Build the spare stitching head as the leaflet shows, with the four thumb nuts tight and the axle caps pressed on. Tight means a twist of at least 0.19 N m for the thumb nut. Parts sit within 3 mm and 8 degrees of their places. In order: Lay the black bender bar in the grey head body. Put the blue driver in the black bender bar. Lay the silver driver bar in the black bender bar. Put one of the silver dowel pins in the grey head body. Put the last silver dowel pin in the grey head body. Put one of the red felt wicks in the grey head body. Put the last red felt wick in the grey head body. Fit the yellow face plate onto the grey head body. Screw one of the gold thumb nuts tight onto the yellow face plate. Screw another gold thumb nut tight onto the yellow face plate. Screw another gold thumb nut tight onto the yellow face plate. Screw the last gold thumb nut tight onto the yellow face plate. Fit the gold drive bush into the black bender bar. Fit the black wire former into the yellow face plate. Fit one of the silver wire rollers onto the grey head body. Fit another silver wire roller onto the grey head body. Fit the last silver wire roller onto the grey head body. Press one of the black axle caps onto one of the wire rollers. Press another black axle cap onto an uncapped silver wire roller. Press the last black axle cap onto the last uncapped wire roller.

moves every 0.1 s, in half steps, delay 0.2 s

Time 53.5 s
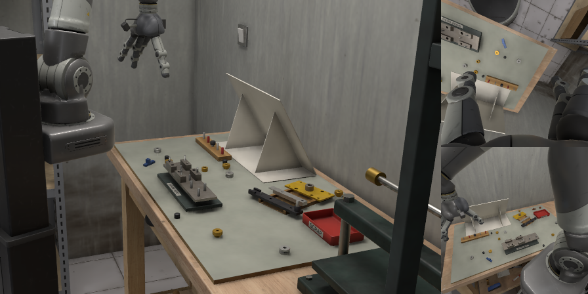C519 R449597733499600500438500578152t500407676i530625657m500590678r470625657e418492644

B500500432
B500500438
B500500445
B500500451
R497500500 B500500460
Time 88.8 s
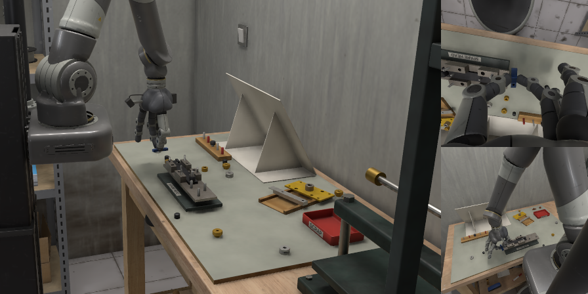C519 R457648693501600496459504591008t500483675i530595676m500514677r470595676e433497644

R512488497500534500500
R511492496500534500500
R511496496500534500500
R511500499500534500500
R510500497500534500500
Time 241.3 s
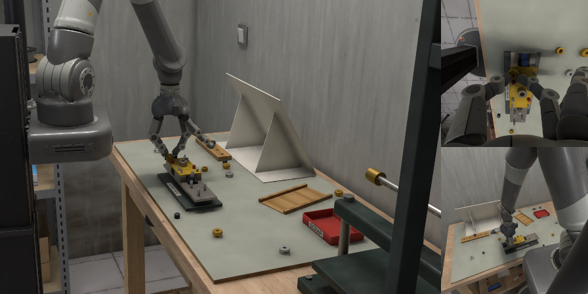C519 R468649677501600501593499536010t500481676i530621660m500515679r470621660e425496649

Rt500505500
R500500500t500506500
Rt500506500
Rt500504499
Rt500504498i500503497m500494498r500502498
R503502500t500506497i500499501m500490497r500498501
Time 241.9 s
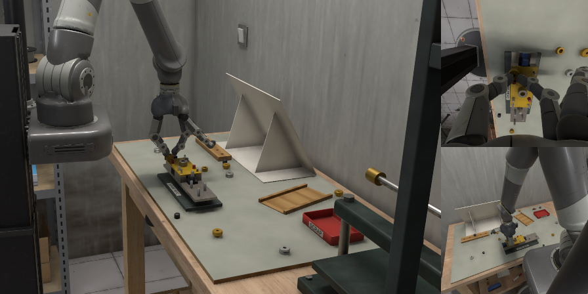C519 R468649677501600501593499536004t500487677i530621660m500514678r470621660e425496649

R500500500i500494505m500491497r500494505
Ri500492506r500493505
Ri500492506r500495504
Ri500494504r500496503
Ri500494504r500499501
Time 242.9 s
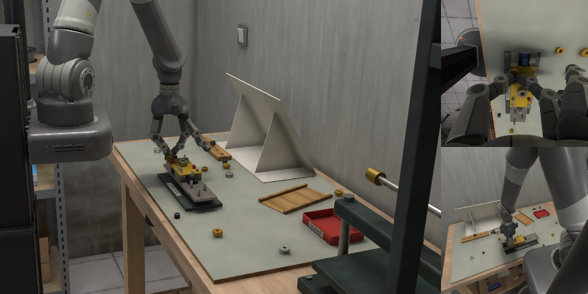C519 R468649677501600501593499536001t500488676i530605672m500513678r470607670e425496649

hold
Ri500495502r500495503
Ri500496502r500495503
Rt500505498i500498501m500493497r500496502
R500498500t500504498i500501499r500500499
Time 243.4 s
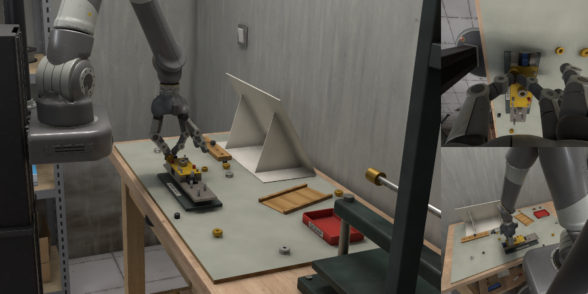C519 R468649677501600501593499536001t500488676i530598675m500513678r470602673e425496649

R500496500i500504498m500494498
Ri500506497r500504498
R497498500t500503499i500507497m500495498r500505498
R496498502i500506497r500505497
R496498502500500503500i500505497r500504497
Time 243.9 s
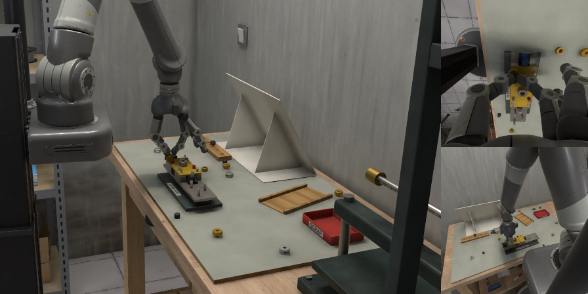C519 R468649677501600501593499536001t500488676i530601674m500513678r470602673e424496649

Ri500504497m500495498r500504498
R499500502r500504498
Ri500503498
Rr500501499
hold
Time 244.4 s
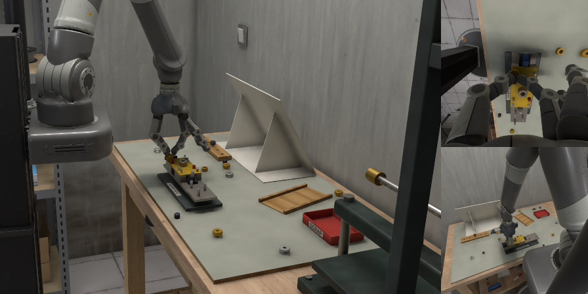C519 R467649677500600501593500536001t500489676i530609669m500514678r470609669e425496649

Ri500501499r500501499
R499502502
hold
R498504499
hold
R498502499
hold
R498502499500504500500
R498502499500514500500
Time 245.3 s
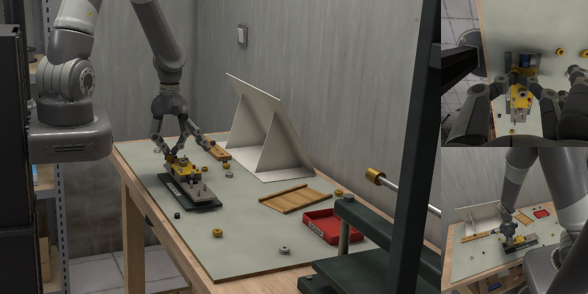C519 R467649677500600501593500536001t500489676i530609668m500514678r470609668e425496649

R498502499500528500500
R498502499500544500500
R498502499500554500500
R500502500500562500500
R500504500500566500500
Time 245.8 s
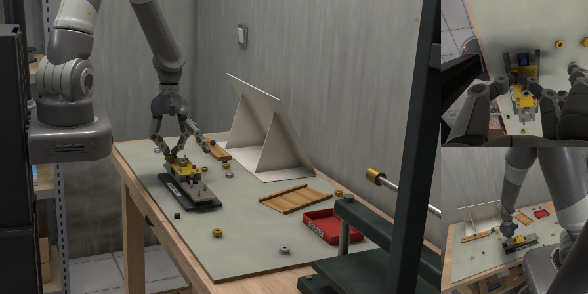C519 R467649677501600501599499511001t500489676i530609668m500514678r470610668e423496650

R500502500500566500500
R500502500500566500500
R499502502500566500500
R499502502500566500500
R500502500500564500500
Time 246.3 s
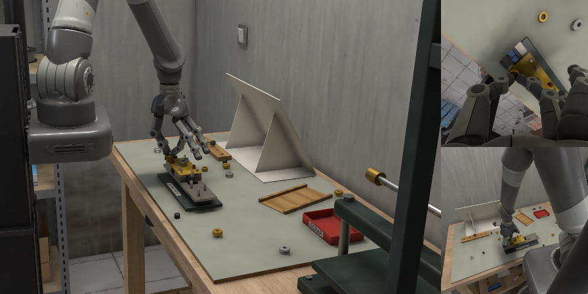C519 R466649676501600501587499450002t500489676i530609668m500514678r470610668e419498654

R500502500500564500500
R500502500500566500500
R500502500500566500500
R500502500500566500500
R500502500500566500500
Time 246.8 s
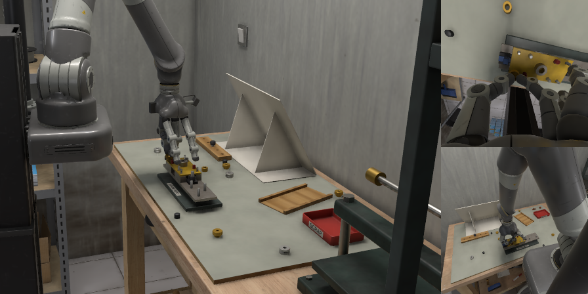C519 R464649677501600500540499408002t500489676i530609668m500514678r470610668e414499659

R500502500500566500500
R500502500500566500500
R502502501500566500500
R502502501500566500500
R502502501500566500500
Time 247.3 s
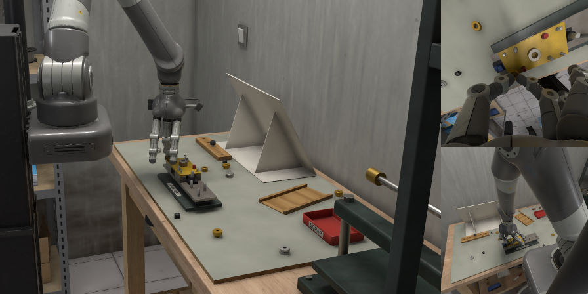C519 R463649678501600499478500403002t500488676i530609668m500513678r470610668e408502664

R502502501500566500500
R502504501498566499500
R502502501498564499500
R501502498500564500500
R501502498500566500500
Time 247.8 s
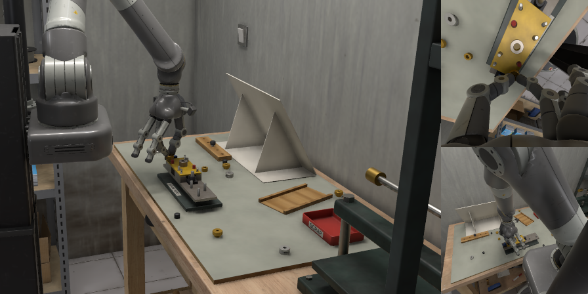C519 R463649680500600499424499435002t500489676i530609668m500514678r470610668e400508671

R501502498500566500500
R501502498500564500500
R501502498500560500500
R501504498498552499500
R501502498498540499500
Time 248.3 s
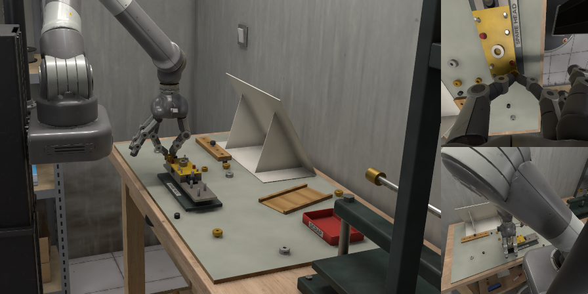C519 R464649681499600499400499492002t500489676i530609668m500514678r470610668e392515678

R501502498500526500500
R501502498500512500500
hold
hold
R501496498
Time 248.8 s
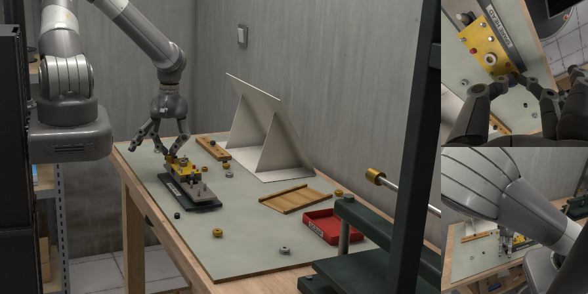C519 R464649681499600499402499519002t500489676i530609668m500514678r470610668e389518680

R501494498500498500500
R501494498500486500500i500501500r500501500
R501496498500470500500
R500500500500452500500
R500500500500434500500
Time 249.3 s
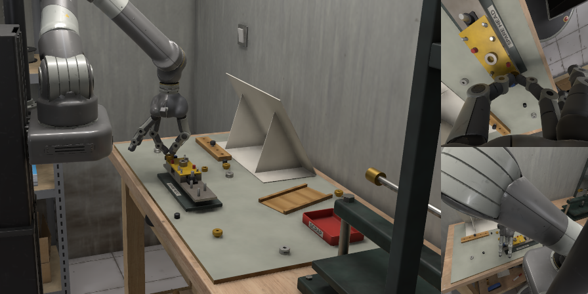C519 R464648681499600499401499511000t500489675i530610668m500511677r470611668e390516679

R500498500500516500500r500500499
Rr500501499
Rr500500499
hold
hold
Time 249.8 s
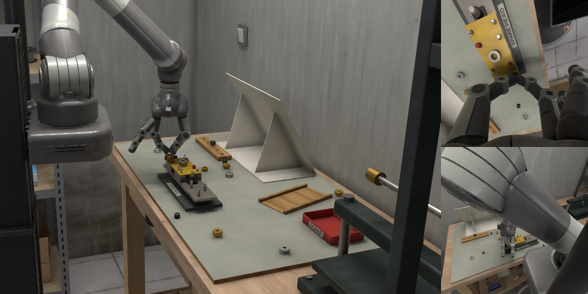C519 R464648681500600499400500503000t500490675i530611668m500510677r470611668e390516678

hold
R499502502
R500504500r500500501
hold
R500502500
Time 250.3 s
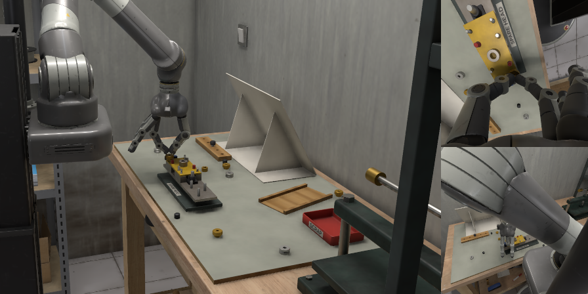C519 R464648681499600499400499503000t500490675i530611668m500510677r470610667e390516678

R500502500
R498504499500504500500
R498504499500514500500
R498502499500526500500
R500502497500542500500
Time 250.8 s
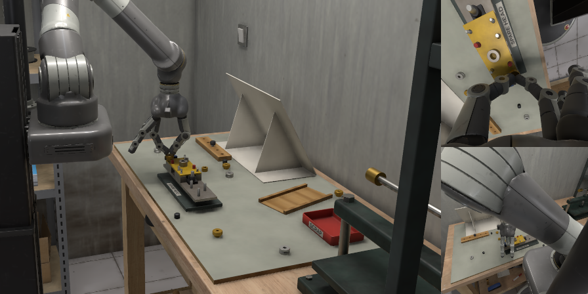C519 R464649681500600499400500506000t500490675i530611668m500511677r470610668e390517679

R496500502502556504500
R483484528513562510500
R474466556523560516500
R476456560525556517500
R483456540518554519500
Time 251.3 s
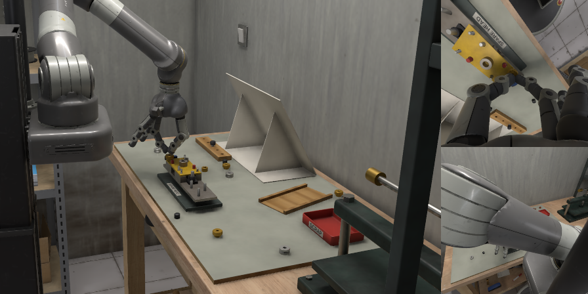C519 R464647683497600503411496545000t500490675i530610668m500511677r470610668e380530687

R485464522510556520500e487692549
R485492526507554521500e503696535
R505538494492538504500e513702516
R535572439470518487500e515700494
R547570415462506483500e519668482
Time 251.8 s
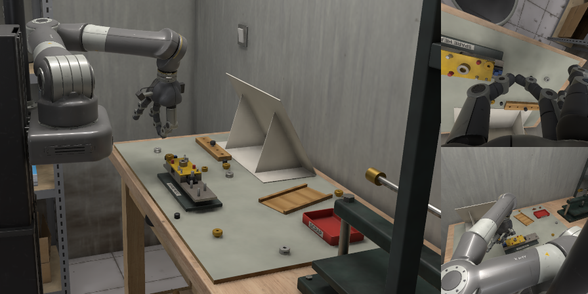C519 R459638694488597520445477580000t500490675i530610668m500511677r470610668e369576700

R534544438474502487500
R510514480
hold
R501500498
hold
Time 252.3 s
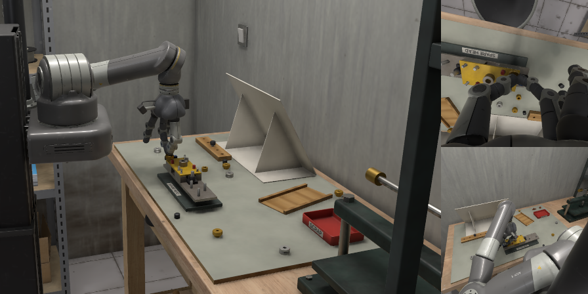C519 R466649681499600500450500587000t500495672i530610668m500514678r470610668e372608698

R500502497500496500500
R500502497500484500500
R500502497500470500500
R500502497500452500500
R500502497499436502500
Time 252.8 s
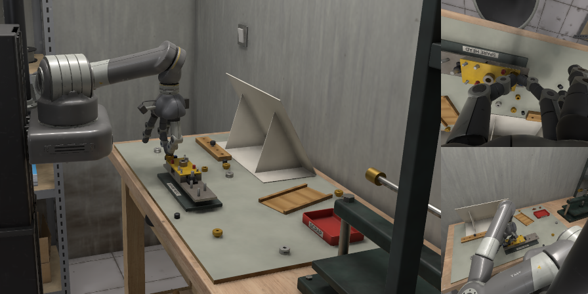C519 R466649681499600500443499582000t500494673i530610668m500514678r470610668e372606698

R501502498499420502500
R501504498500410500500
R501504498501406498500
R501504498500404500500
R501504498498406499500
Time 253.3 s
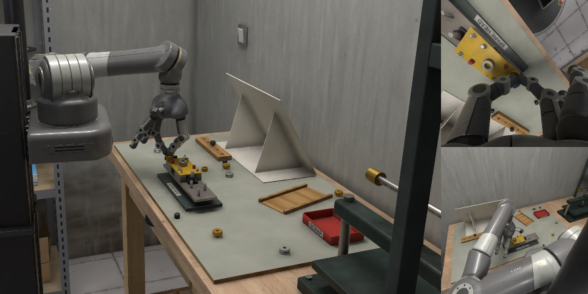C519 R464649681499600500403499525000t500494673i530610668m500514678r470610668e370592700

R500504500498406499500e494454498
R500504500500404500500
R500504500500404500500
R499504502500406500500
R499504502500406500500
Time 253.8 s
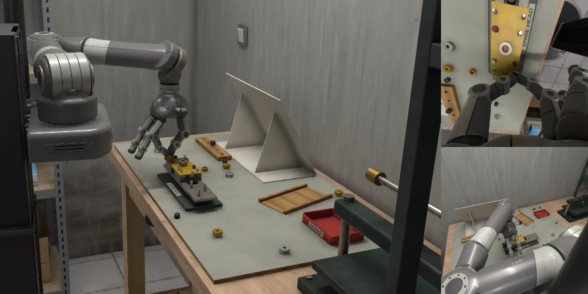C519 R463649679500600499422499438000t500493673i530610668m500514678r470610668e369576700

R498504503500406500500e505446491
R498504503500404500500e505448491
R496504502500404500500e509446489
R496504502502406501500e510444487
R497504500502406501500e513444487
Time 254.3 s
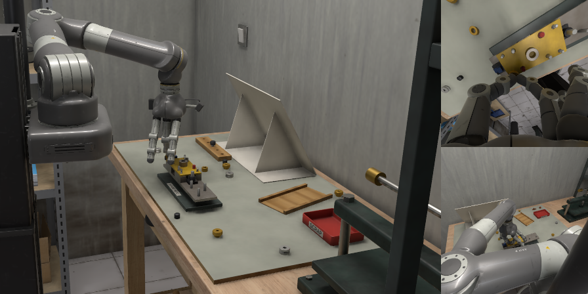C519 R464649677501600499492499400000t500493673i530610668m500513678r470610668e371563698

R497504500500406500500
R496504499500406500500
R496504499499404502500
R496504499499404502500t500496502i500514489m500499500r500514489e519446482
R496506499500406500500t500498501i500510492m500496498r500511492
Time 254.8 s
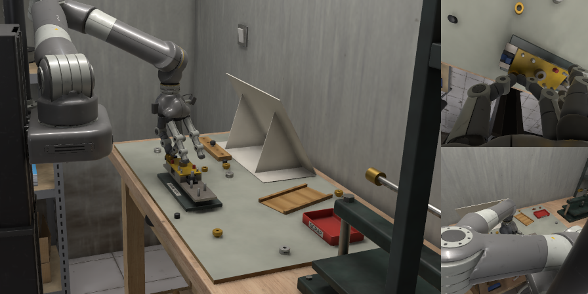C519 R466649676501600501580500440000t500493673i530610668m500513678r470610668e376543693

R497504498500406500500i500503498r500503497
R497504498500406500500i500495504m500495498r500496503e525446474
R497504498500404500500i500494505e525450474
R497504498500404500500i500494504r500495504e531450474
R497504498500406500500r500495504
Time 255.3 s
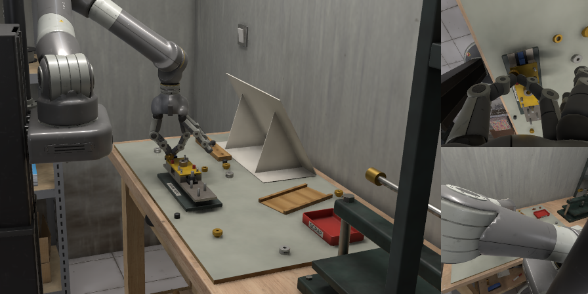C519 R467649677500600501598500518000t500493673i530617663m500513678r470617663e381531688

R498504496500406500500i500497502
R498504496500404500500r500498501e542454467
R500504497499406502500r500500499e540460468
R500504497499406502500r500500499e543460465
R500504497500406500500r500499500e543462465
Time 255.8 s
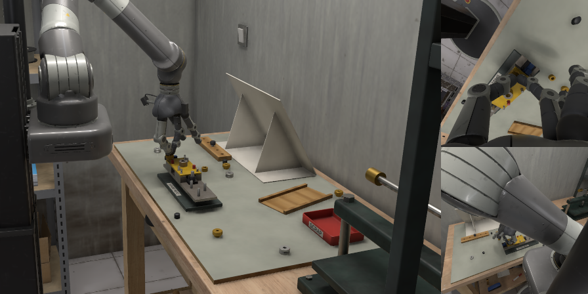C519 R468649679499600501537499593000t500493673i530611667m500514678r470611668e393514678

R500504497500414500500e539468470
R500504497500426500500e535476474
R500504497500446500500e528484481
R500506497500464500500e519492489
R500508497500480500500
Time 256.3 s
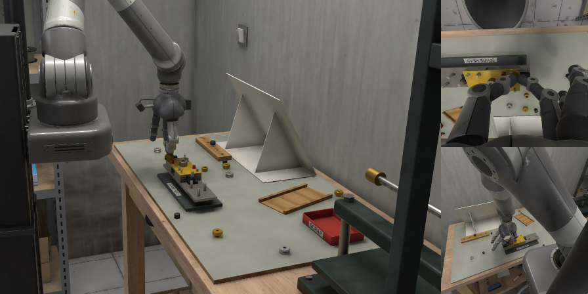C519 R467649681499600500460500592000t500493673i530611668m500514678r470610667e402506669

R500510497
R501512498
hold
hold
R500508497
R500506497
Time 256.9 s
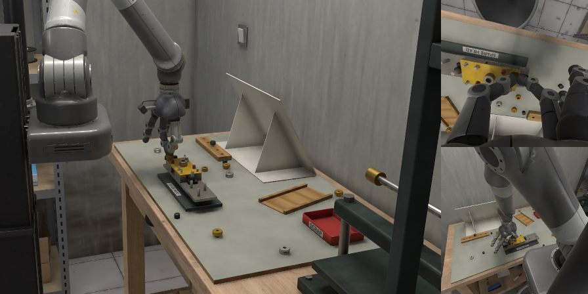C519 R466649681499600500449499586000t500494673i530611668m500514678r470610667e404505668

R501502498
hold
hold
hold
R500500497500506500500
R500500497500516500500
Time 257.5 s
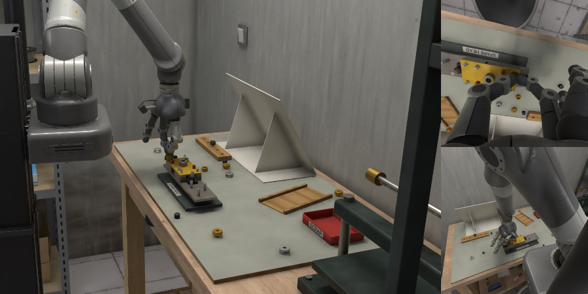C519 R466649681499600500449499586000t500493673i530611668m500514678r470610667e403505668

R501502498500532500500
R501502498500546500500
R501502498500556500500
R501502498500562500500
R501500498500564500500
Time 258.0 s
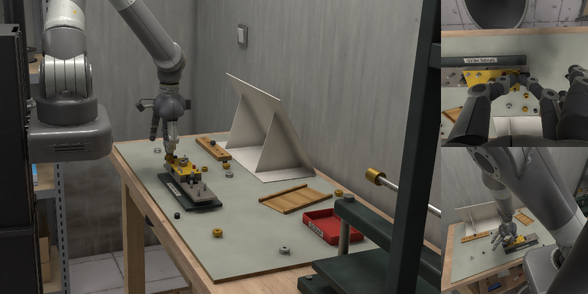C519 R467649681499600500481499598000t500493673i530611668m500514678r470610667e400507671

R500502497500564500500
R500502497500564500500
R500502497500566500500
R500500497500564500500
R500502497498564499500
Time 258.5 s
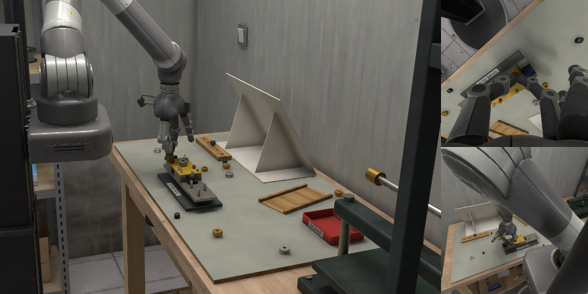C519 R468649679499600501542500591000t500493673i530611668m500514678r470610667e394513677

R500502497498564499500
R498502499500564500500
R500502497500564500500
R498502499500564500500
R498500499500564500500
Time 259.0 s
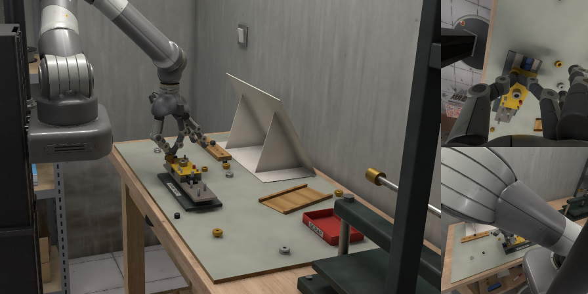C519 R468649678500600501587500550000t500492674i530611668m500514678r470610667e387521683

R498502499500564500500
R499502502500564500500
R499502502500564500500
R499502502500564500500
R499502502501564498500
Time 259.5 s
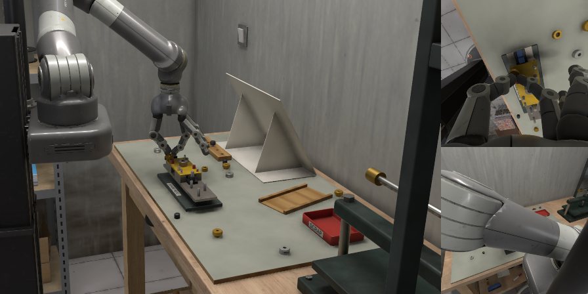C519 R467649676500600500600500490000t500492674i530611668m500514678r470610667e382530688

R499502502501564498500
R499500502500564500500
R499502502500564500500
R499502502500564500500
R499502502500564500500
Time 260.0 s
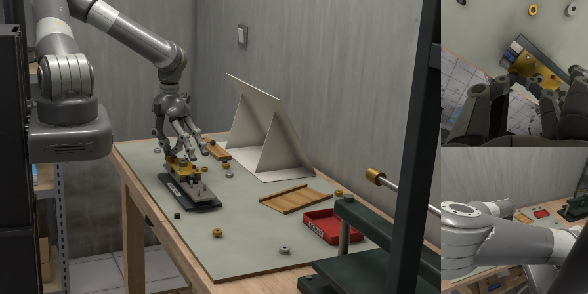C519 R465649676501600500575499434000t500491674i530611668m500513678r470610667e377539692

R500502503500564500500
R500502503501564498500
R500500503501564498500
R500502503502564501500
R500502503502564501500
